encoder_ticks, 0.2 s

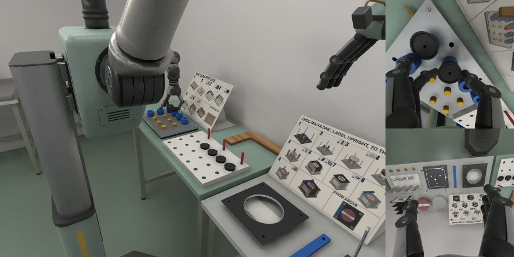R joints -3 145 -3 88 -84 55 1, 402 -537 499, 0 0 -100, 0 100 0, 126, tips 0 -75 145, 23 74 147, 0 74 147, -23 74 147. L joints 93 59 -119 65 -66 12 -127, 539 555 69, 0 0 -100, 71 -71 0, 43, tips 0 31 145, 23 -77 146, 0 -29 146, -23 -84 143. Torso joints 846. Base. Camera -68 -729 622, 45 77 -45, 87 -50 1
2012,3694,2012,3051,1094,2672,2064,126,0,-75,145,23,74,147,0,74,147,-23,74,147,3102,2723,698,2788,1297,2185,604,43,0,31,145,23,-77,146,0,-29,146,-23,-84,143,846,0,0,2048

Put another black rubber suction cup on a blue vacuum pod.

2011,3695,2012,3051,1094,2672,2063,126,0,-75,145,23,74,147,0,74,147,-23,74,147,3094,2721,698,2786,1303,2185,605,28,0,15,141,23,-77,146,0,-6,139,-23,-89,139,846,0,0,2048
